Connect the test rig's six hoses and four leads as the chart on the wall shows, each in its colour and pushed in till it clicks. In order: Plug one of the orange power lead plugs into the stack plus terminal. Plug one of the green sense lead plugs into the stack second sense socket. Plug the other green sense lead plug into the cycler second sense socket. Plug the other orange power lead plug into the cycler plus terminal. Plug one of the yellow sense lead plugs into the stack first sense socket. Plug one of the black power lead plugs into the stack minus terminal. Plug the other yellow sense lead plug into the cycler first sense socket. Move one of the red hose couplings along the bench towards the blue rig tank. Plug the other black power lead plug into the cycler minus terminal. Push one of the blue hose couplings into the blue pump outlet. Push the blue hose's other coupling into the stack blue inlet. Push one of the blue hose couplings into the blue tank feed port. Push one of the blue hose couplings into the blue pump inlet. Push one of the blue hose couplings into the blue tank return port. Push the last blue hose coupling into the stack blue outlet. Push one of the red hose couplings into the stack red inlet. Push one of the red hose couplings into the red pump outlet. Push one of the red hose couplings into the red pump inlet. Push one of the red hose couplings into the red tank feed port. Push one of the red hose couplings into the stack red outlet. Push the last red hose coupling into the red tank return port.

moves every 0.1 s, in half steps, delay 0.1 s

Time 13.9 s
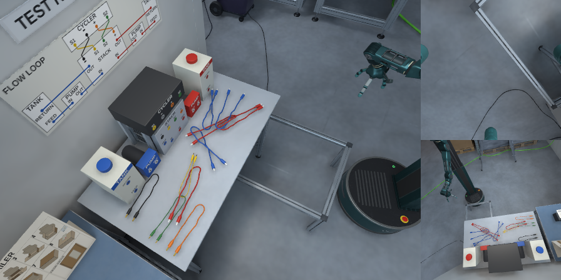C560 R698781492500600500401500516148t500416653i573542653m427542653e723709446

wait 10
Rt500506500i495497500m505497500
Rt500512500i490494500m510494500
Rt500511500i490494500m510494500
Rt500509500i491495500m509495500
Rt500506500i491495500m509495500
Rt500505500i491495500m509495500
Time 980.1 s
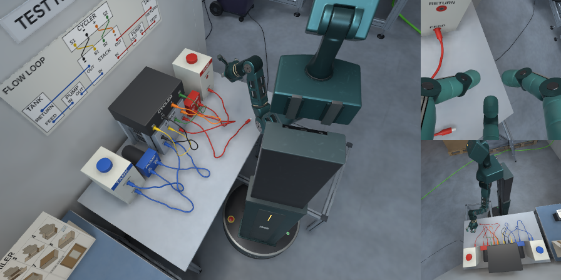C560 R512734481498572570596482521030t500477653i520512652m480511652e548741408

R513546481485514501500
R521570473478520502500
R526586469473526505500
R531592462473528505500
R531590458473528505500
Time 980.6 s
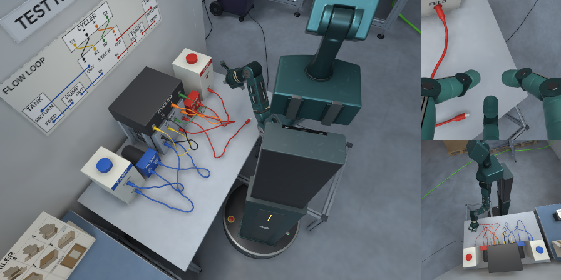C560 R516747476506581558599486510030t500477653i520512652m480511652e551744402

R527588455473528505500
R527584455475526505500
R526580454475526504500
R526576452477526504500
R526574452477526504500
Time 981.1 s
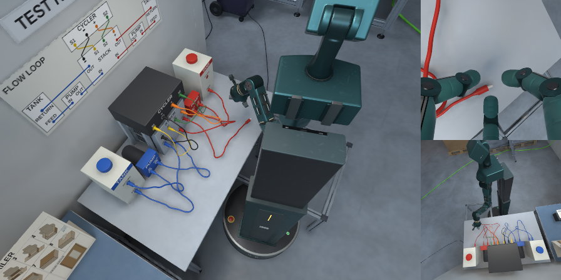C560 R524770463514593534599490488030t500477653i520512652m480511652e557748389

R526568452480524503500
R519556460484518503500
R513540471488514504500
R508522484
hold
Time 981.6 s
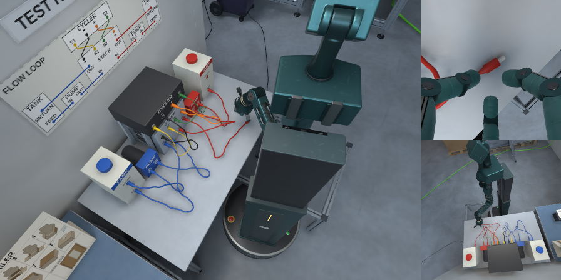C560 R530787452515598515595490471030t500477653i520512652m480511652e562749380

hold
hold
R504514506
R507532509498498499500
R511544510
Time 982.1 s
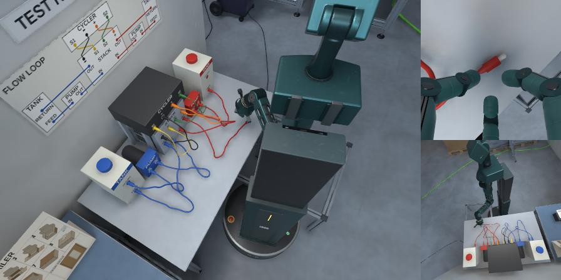C560 R531790452515598514595490470030t500477653i520512652m480511652e562749379

R510546512500498500500
R510544508
R505540504500498500500
R504534501
R502528501
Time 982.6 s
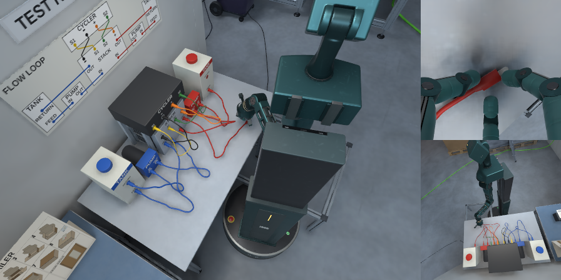C560 R533801454515598514595489472030t500477653i520512652m480511652e562749379

R500516500
R499508497t500504499m502499500
R497506497501500498500t500506500i499500500m504498500
hold
R498506495503500497500t500505500i499500500m504498500
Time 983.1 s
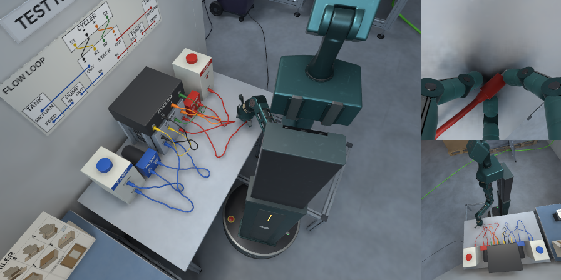C560 R533803454516597515595489472027t500481653i522513653m482510652e562749378

R498506495m504498500
R498506495i497499499m501499499
Rt500503498i493496497m505497497
Rt500506497i490494496m507496496
R499506497499500497500
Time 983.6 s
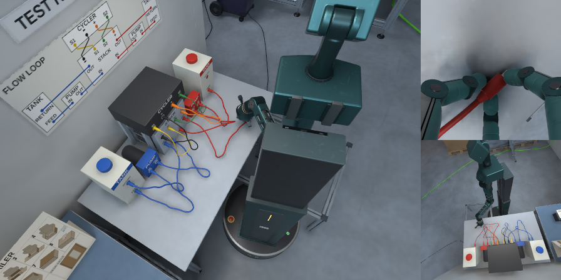C560 R533804454517597517595488472022t500485652i522513652m485509652e563749377

R500504496506500489500t500505498
R498504493515500482500
R496504492522500474500
R496504492529500468500
R496504492532500465500
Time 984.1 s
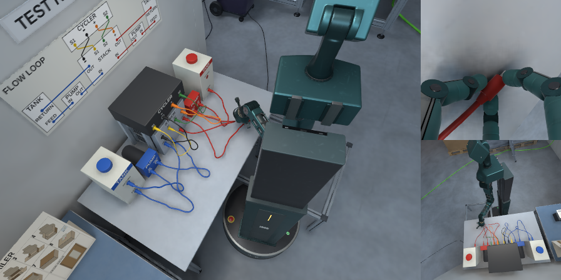C560 R532803453531591529593478469020t500486651i521512652m485508651e564749375

R496506492532500465500
R496506494531500467500
R498506495531498469500
R497504497525498473500
R497504497518500481500
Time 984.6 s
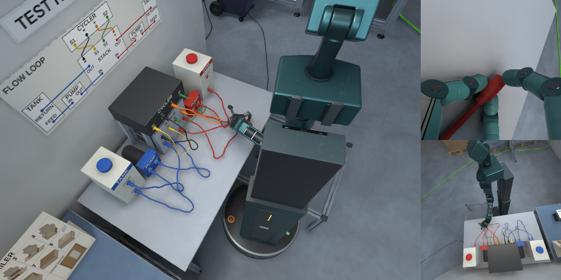C560 R532803453554566553584462462019t500486651i520512652m486508651e566749374

R498502499510500489500
R498500499
Rm506497498
Ri498499499m505497498
R499496502i497498499
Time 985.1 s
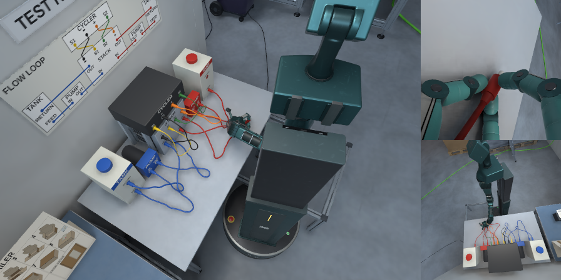C560 R532803452558559557582459459015t500487651i516509650m487508651e565749375

R501480503503500499500t500508497i492496497m510494495
R503460503503498497500t500510495i489494495m513493493
R504446506504494495500t500510495
R507438511504490495500t500510495
R507434522507480494500t500511495i489494494m514492492
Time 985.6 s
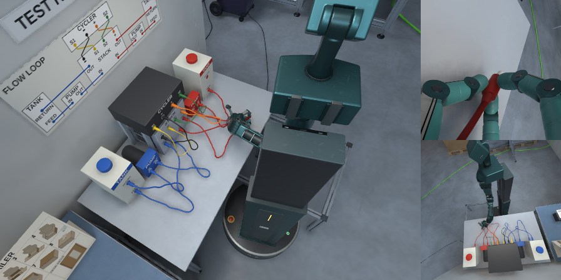C560 R532795454557556560582458461013t500487651i515509650m487507651e567749374

R509434533507468494500t500512494i487492493m516491491
R510438548507454494500t500510495i490494495m513493493
R509444557507444494500
R503448561508440495500
R494452562508438495500
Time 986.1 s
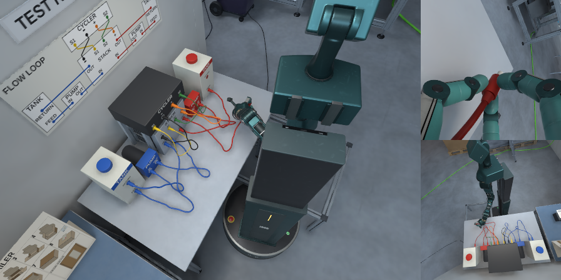C560 R533779465533551580589456491013t500488651i515509650m487507651e571748367

R488460562508436495500
R480468561507436494500t500511494i489494494m514492492
R473472560507436494500
R468476558505434493500t500512493i487493493m515491491
R462480552505436491500t500514492i485491491m517490489
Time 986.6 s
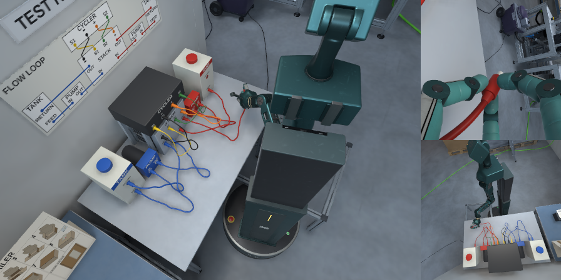C560 R528769481487545588579451537013t500488651i515509650m488507651e564749372

R454484549503436491500t500515492m518489489
R445490544500438487500
R439494539500438483500
R430500534499442480500
R426502532499448478500
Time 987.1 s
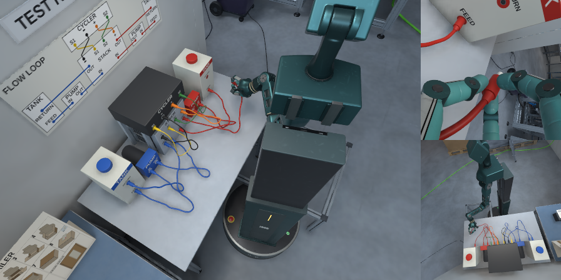C560 R513767492446547569541443571012t500488651i514508650m488507651e560746399

R428504529502460484500
R434506529502472488500
R439508526501482492500
R445508527
R455508524
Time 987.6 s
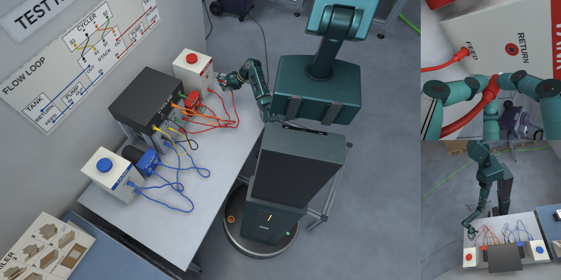C560 R494768500434554553512439578012t500488651i514508650m488507651e552737419

R464506523500498500500t500513493i488493493m514491491
R478504513t500514492i486492492m516490490
Rt500515491i485491491m517489489
hold
hold
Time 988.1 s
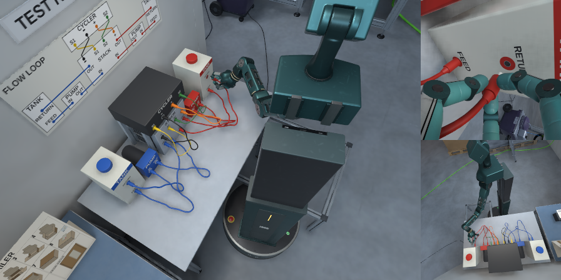C560 R488770503434554552511439578012t500488651i514508650m488507650e548733424

hold
hold
hold
hold
hold
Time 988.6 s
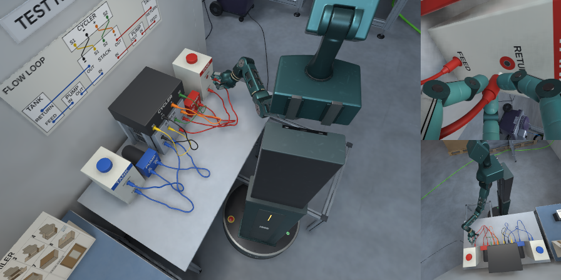C560 R488770503434554552511439578012t500488651i514508650m488507650e548733424

hold
hold
hold
hold
hold
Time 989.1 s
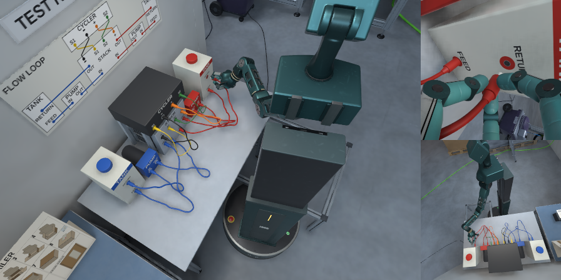C560 R488770503434554552511439578012t500488651i514508650m488507650e548733424

hold
hold
hold
hold
hold
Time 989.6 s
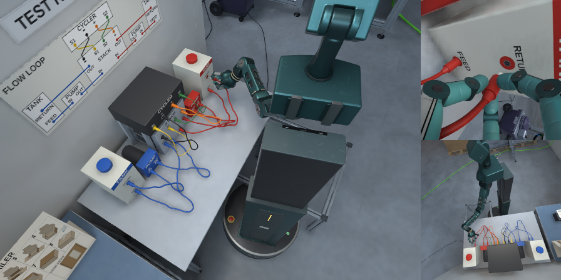C560 R488770503434554552511439578012t500488651i514508650m488507650e548733424

Ri486490491m516489490
hold
hold
hold
hold
